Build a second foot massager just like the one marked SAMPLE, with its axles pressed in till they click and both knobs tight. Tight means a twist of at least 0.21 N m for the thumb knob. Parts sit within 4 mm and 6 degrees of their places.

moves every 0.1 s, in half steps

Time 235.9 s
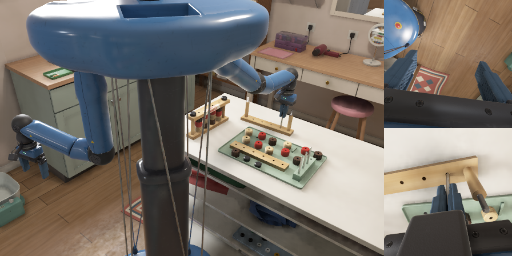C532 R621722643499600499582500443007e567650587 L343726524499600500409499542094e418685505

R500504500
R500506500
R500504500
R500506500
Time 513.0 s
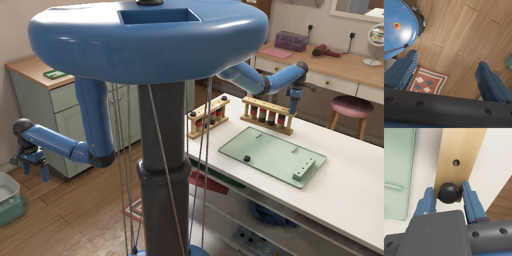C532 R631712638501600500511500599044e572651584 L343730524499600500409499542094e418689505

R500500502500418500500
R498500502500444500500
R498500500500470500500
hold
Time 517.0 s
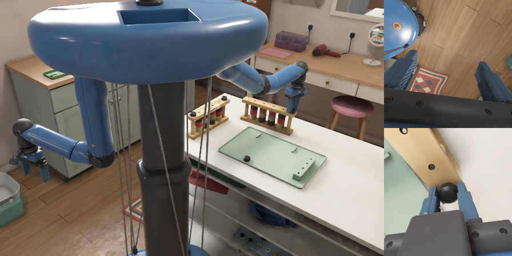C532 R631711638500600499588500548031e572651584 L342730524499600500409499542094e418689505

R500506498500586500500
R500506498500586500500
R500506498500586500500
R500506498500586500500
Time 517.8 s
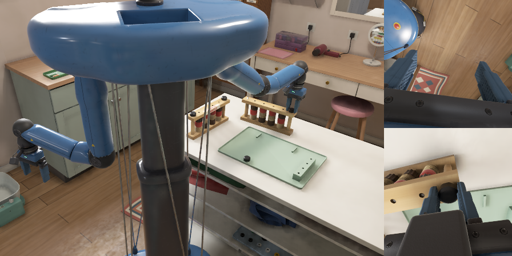C532 R630711638500600500577500436031e572651584 L343730524499600500409499542094e418689505

hold
hold
hold
R498506498500530502500
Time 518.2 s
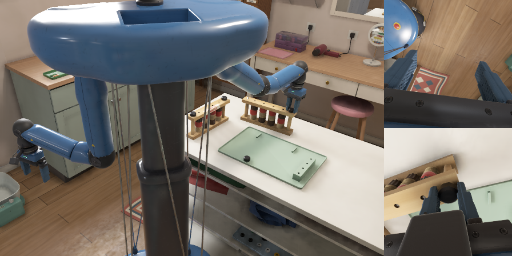C532 R630711638500600500572500431031e572652584 L343730524499600500409499542094e418689505

R498506498500554502500
R498506498500538500500
R498506498500514500500
hold
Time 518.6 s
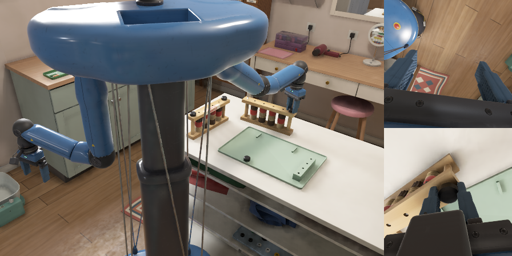C532 R630711638500600500552500414031e571652584 L343730524499600500409499542094e418689505

hold
R498506500500530502500
R500506500500554502500
R498506500500538502500
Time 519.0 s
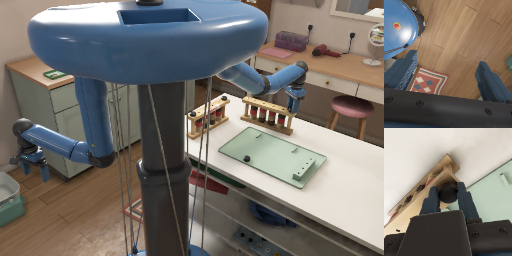C532 R630711638499600500533500406031e572651584 L342730524499600500409499542094e418689505

hold
hold
R500506498500530500500
R500506498500554500500
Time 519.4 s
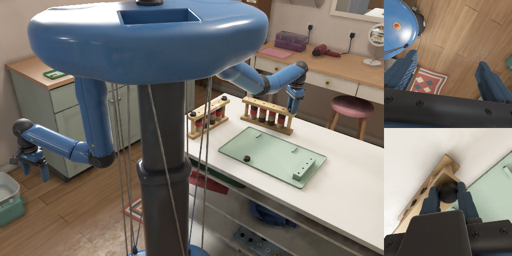C532 R630711638499600500519500402031e572651584 L343730524499600500409499542094e418689505

R500506500500538500500
R500506500500514500500
hold
hold
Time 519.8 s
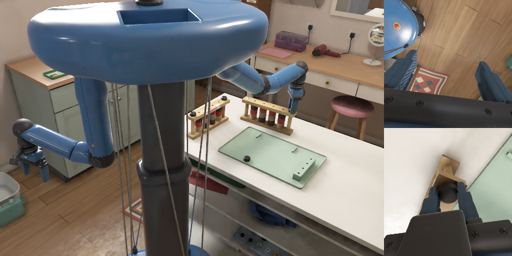C532 R630711638499600500502500400031e572651584 L342730523499600500409499542094e418689505

R500506500500528500500
R500506498500554500500
R500506498500540500500
hold
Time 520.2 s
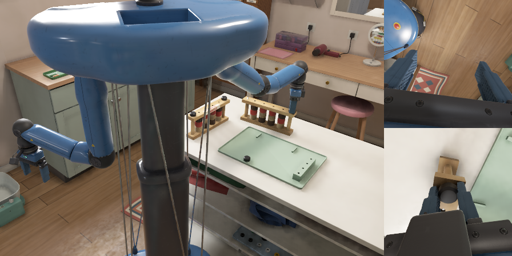C532 R630711638499600500477500403031e572651584 L342730524499600500409499542094e418689505

hold
R498506500500530500500
R498506500500554500500
R498506500500538500500
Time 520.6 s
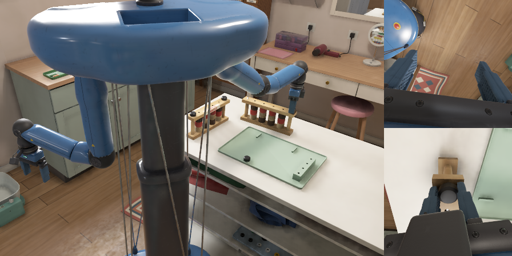C532 R630711639499600500457500410031e572651584 L343730524499600500409499542094e418689505

hold
hold
R500506500500530500500
R498506500500554500500
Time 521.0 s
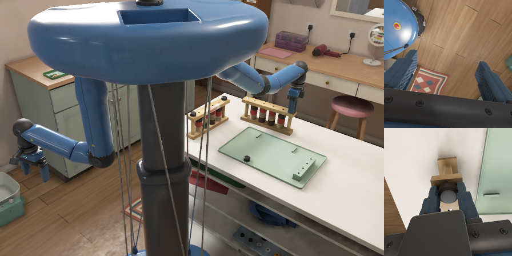C532 R630711639499600500445500417031e572651584 L343730524499600500409499542094e418689505

R498506500500538500500
R498506500500514500500
hold
hold
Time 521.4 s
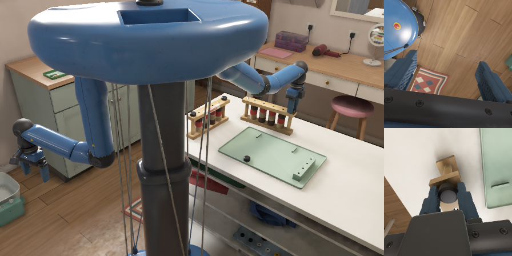C532 R630711639500600500431500428031e572651584 L343730524499600500409499542094e418689505

R498506500500530500500
R498506500500554500500
R498506500502538500500
hold
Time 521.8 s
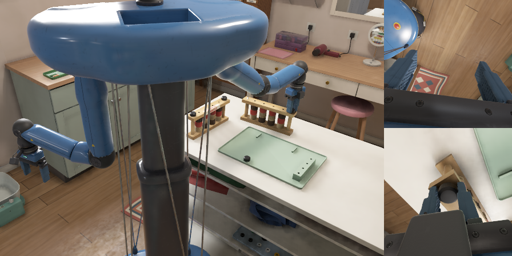C532 R630711639500600501415500447031e572651584 L343730524499600500409499542094e418689505

R498504500500502500500
hold
R498504500500506500500
R498504500500530500500
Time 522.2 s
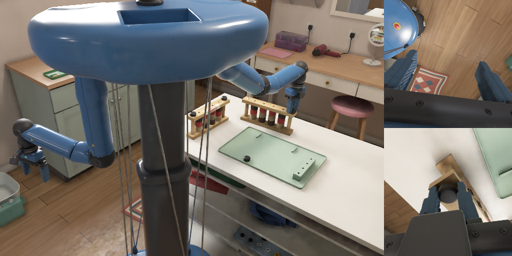C532 R630711639500600501414500449031e572651584 L343730524499600500409499542094e418689505

R498504500500550500500
R498504500500536500500
hold
R498504500500502500500
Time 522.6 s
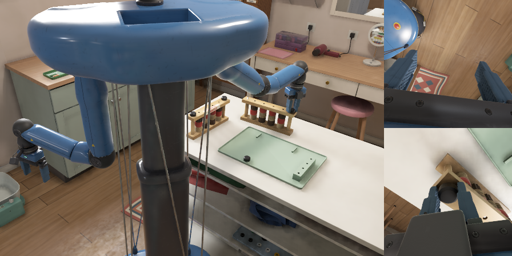C532 R630711639500600501404500471031e572651584 L343730524499600500409499542094e418689505

hold
R498504500500506500500
R498506500500530500500
R498506500500550500500
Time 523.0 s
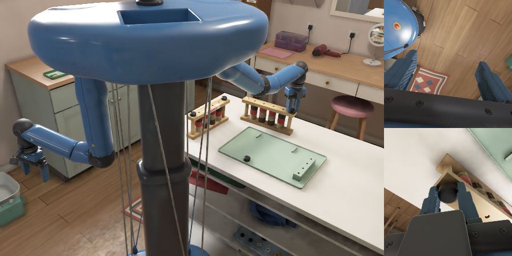C532 R630711639500600501402500481031e572651584 L343730524499600500409499542094e418689505

R498506500500536500500
R498506502500514500500
hold
hold
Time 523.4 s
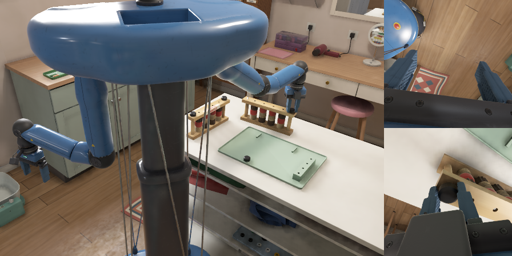C532 R630711639500600501400500497031e572651584 L343730523499600500409499542094e418689505

R498506500500528500500
R498506500500552500500
R498506500500538500500
R498504500500514500500
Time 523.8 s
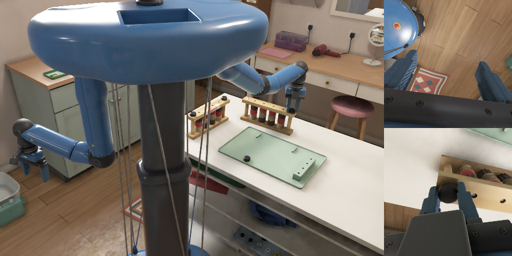C532 R631711639500600501402500521031e572651584 L343730524499600500409499542094e418689505

hold
hold
R500504502500530500500
R500504502500554500500
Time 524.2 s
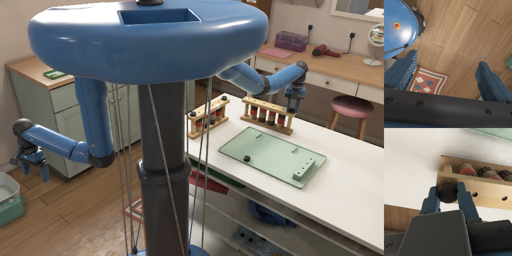C532 R631711639500600501405500532031e572651584 L343730524499600500409499542094e418689505

R500504502500538500500
hold
hold
R500502500500500500514
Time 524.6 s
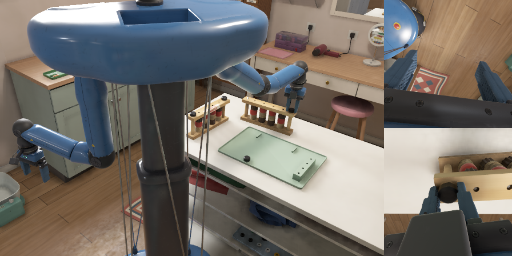C532 R631711639500600501412500547031e572651584 L342730523499600500409499542094e418689505

R498500500500500500513
hold
hold
hold
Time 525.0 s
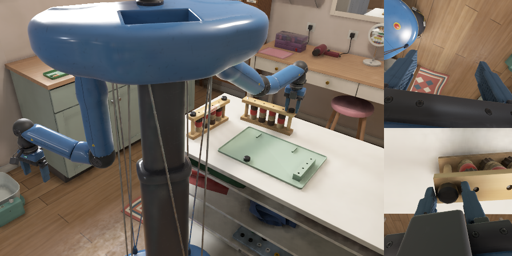C532 R631712639500600501412500547045e571652584 L343730524499600500409499542094e418689505

R500498500500498500500
R500498500500480500500
R500498500500456500500
R500500500500428500500
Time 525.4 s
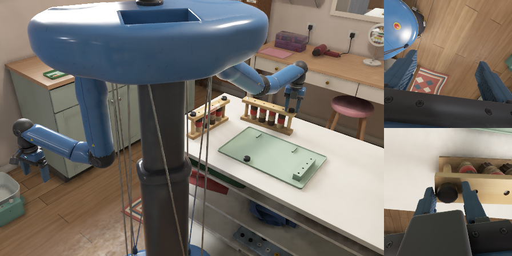C532 R630711639500600501405500531044e571651584 L343730524499600500409499542094e418689505

R500500500500406500500
R500500500500400500500
R500498500500398500500
R500498498500398500500
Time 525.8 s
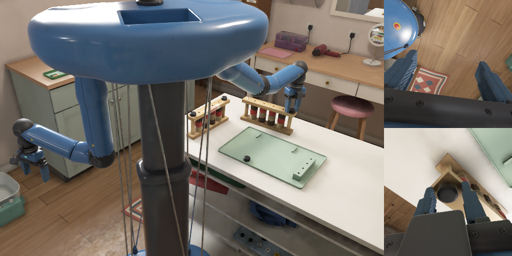C532 R630711639500600501409500459044e571652584 L343730524499600500409499542094e418689505

R500500498500398500500
R500500498500398500500
R500500500500398500500
R500500500500398500500
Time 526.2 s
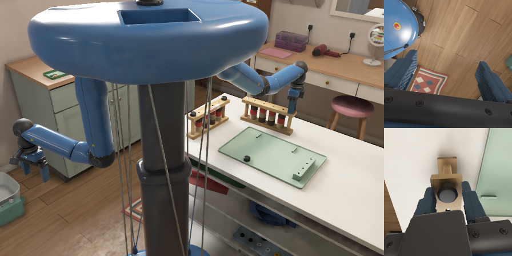C532 R629711638499600500465500407044e571652584 L343730524499600500409499542094e418689505

R500498500500398500500
R500498500500398500500
R500500500500398500500
R500500500500398500500
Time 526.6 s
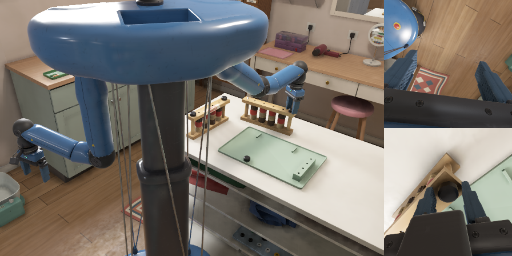C532 R629711638499600500541500409044e571652584 L343730524499600500409499542094e418689505

R500500500500398500500
R500498500500396500500
R500498500498398500500
R500498500498398500500
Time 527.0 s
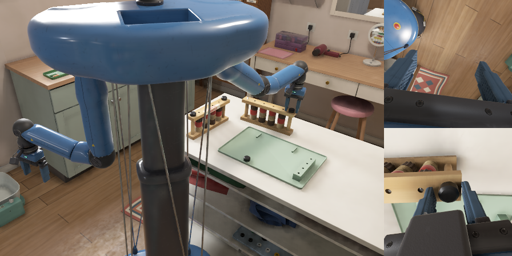C532 R630711638500600499593500464044e571652584 L343730524499600500409499542094e418689505

R500498500500398500500
R500500500500398500500
R500500498500398500500
R502500500500398500500
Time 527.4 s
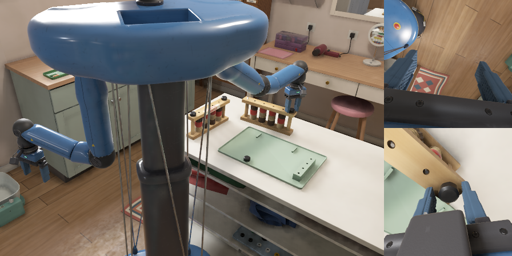C532 R631711638500600499591500541044e572651584 L343730524499600500409499542094e418689505

R500500500500402500500
R500498500500420500500
R498500500500442500500
R500498500500468500500
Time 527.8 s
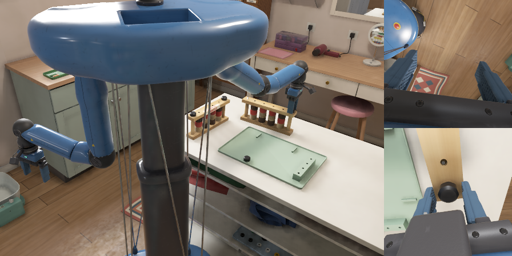C532 R631711638501600499551500586044e572651584 L343730524499600500409499542094e418689505

hold
R500500500
hold
R500500500500500500460
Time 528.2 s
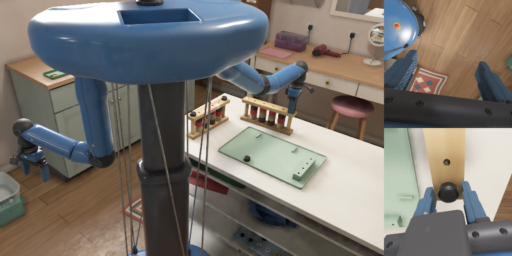C532 R631711638501600499547500588044e572651584 L343730524499600500409499542094e418689505

R500500500500500500460
R500502500500500500460
hold
R500500500500500500460
R500500500500500500468
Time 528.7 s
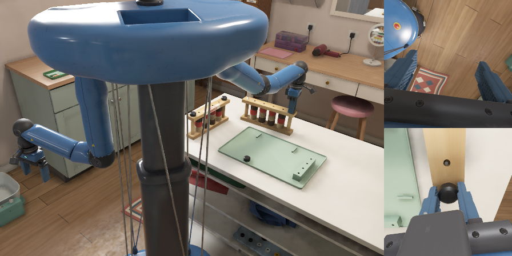C532 R631712638501600499547500588031e572651584 L343730524499600500409499542094e418689505

hold
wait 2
R502502500
R502504500500506500500
R502504500500534500500
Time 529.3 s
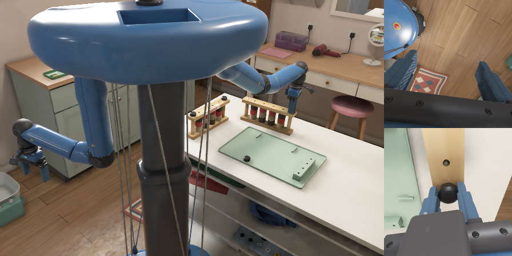C532 R631712638501600499551500586031e572651584 L342730523499600500409499542094e418689505

R500504500500564500500
R500504498500576500500
R500504498500574500500
R500504498500546500500
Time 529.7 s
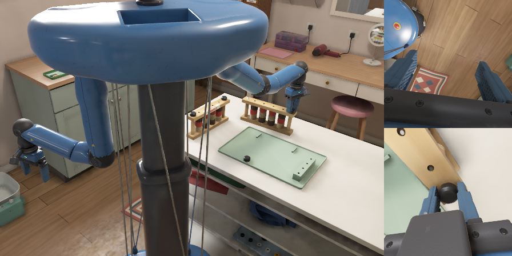C532 R631712638500600499587500549031e572651584 L343730524499600500409499542094e418689505

R500504498500516500500
hold
hold
R500504498500528500500
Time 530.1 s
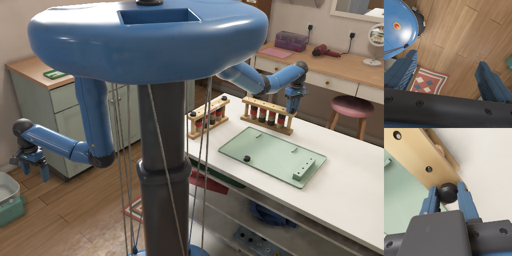C532 R631712638500600499590500544031e572651584 L343730524499600500409499542094e418689505

R500504500500552500500
R500504500500538500500
hold
hold
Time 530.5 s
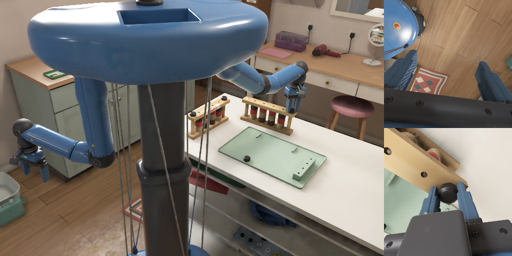C532 R631712638500600499597500523031e572651584 L343730524499600500409499542094e418689505

R500506498500528500500
R500506498500552500500
R500506498500538500500
hold
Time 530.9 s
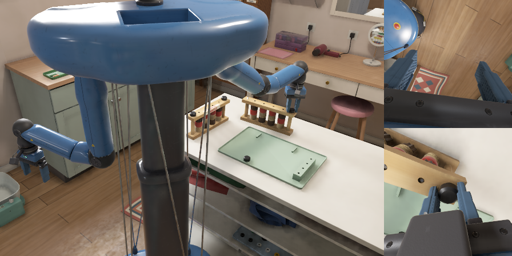C532 R630712638500600499600500499031e572651584 L342730524499600500409499542094e418689505

hold
R498506498500528500500
R498506498500552500500
R498506498500538500500
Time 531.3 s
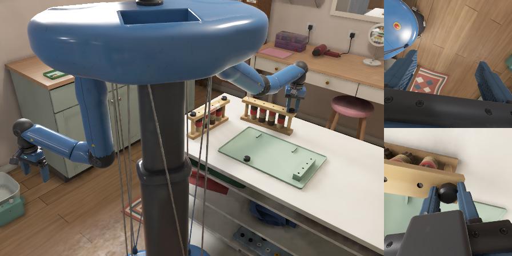C532 R630712638500600499597500476031e572651584 L343730524499600500409499542094e418689505

hold
hold
R498506498500528500500
R498506498500552500500
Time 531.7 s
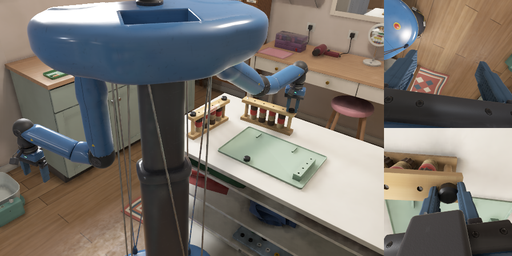C532 R630712638500600500592500460031e571652584 L343730524499600500409499542094e418689505

R498506500498538502500
hold
R498506498500502500500
hold
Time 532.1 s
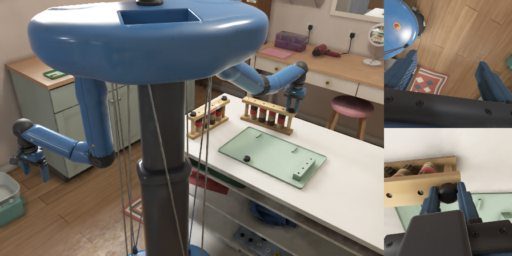C532 R630712638500600500587500451031e572651584 L343730524499600500409499542094e418689505

hold
R498506498500528500500
R500506498500552500500
R500506498500538502500
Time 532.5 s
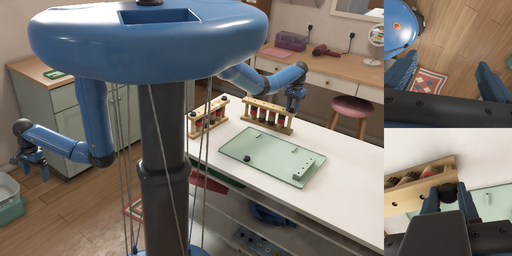C532 R630712638500600500574500432031e572652584 L342730524499600500409499542094e418689505

hold
hold
R498506498500528500500
R498506498500552500500
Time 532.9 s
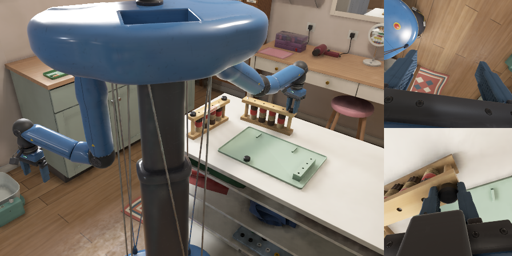C532 R630712638500600500562500421031e572651584 L343730524499600500409499542094e418689505

R498506498500538502500
hold
hold
R498504498500528500500
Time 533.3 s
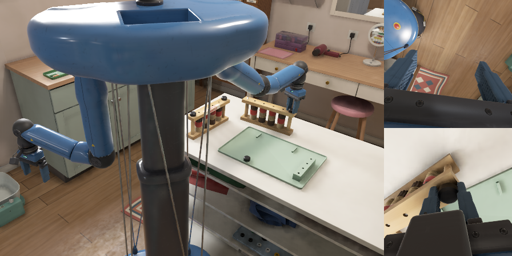C532 R630712638499600500550500413031e572651584 L342730524499600500409499542094e418689505

R498504498500552500500
R498504500500538502500
hold
hold
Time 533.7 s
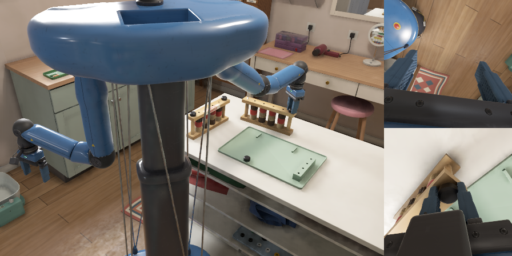C532 R630712638499600500530500405031e572651584 L343730524499600500409499542094e418689505

R498504498500528500500
R498504498500552500500
R498504500500538502500
hold
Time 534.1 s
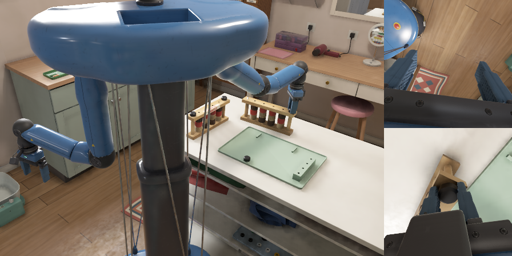C532 R630712638499600500505500400031e572651584 L343730524499600500409499542094e418689505

hold
R498504500500528500500
R498504500500552500500
R498504500500538500500
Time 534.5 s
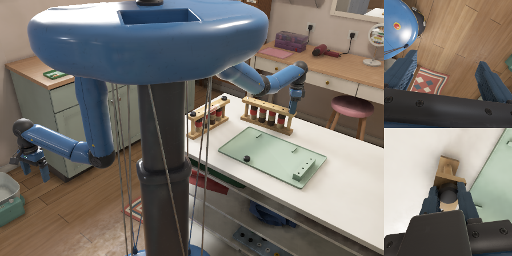C532 R630712638499600500482500402031e572651584 L343730524499600500409499542094e418689505

hold
hold
R498504500500528500500
R498504500500552500500
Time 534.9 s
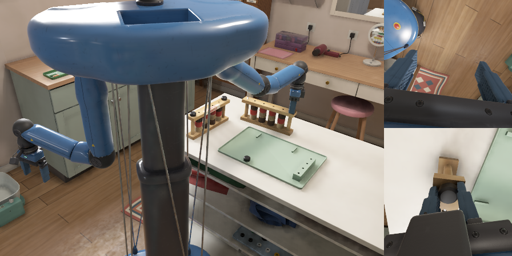C532 R630712638499600500467500406031e572651584 L343730524499600500409499542094e418689505

R498504500500538500500
hold
hold
R498504500500530500500
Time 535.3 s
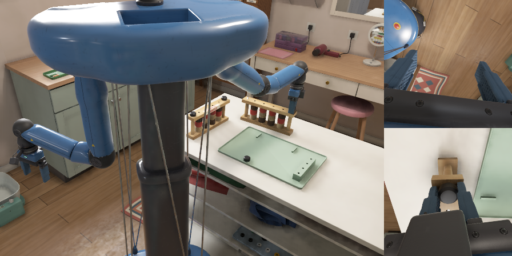C532 R630712639499600500455500411031e572651584 L343730524499600500409499542094e418689505

R498504500500552500500
R498504500500538500500
hold
R500504498500504502500
